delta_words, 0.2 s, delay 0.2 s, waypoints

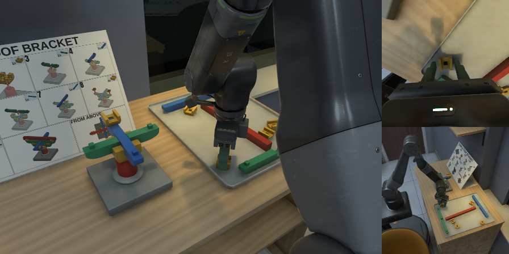R 89 457 525, 0 100 0, 21 0 98, 46. Base. Camera 488, 1 57 82, 100 -2 0

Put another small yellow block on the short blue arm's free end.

R down 4 tipaway 0 close 23 B500500500
